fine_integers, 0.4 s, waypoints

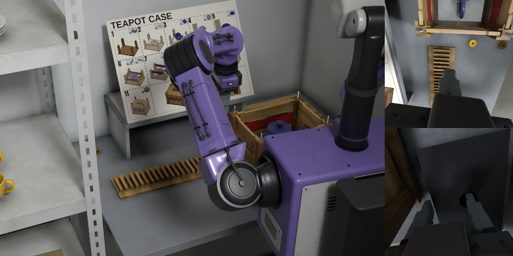R 474 -271 38, 0 0 -100, 15 -99 0, 58. L 551 104 210, 0 0 -100, -100 0 0, 0. Base. Camera -891 626 1133, 81 -24 -54, -28 -96 1
47393,-27059,3818,31294,2439,-36,5800,55101,10436,21033,-22157,22256,16,0,0,0,0

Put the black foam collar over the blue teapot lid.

47401,-27014,2877,31334,2500,39,5800,55069,10415,21070,-22158,22256,15,0,3,-1,-5
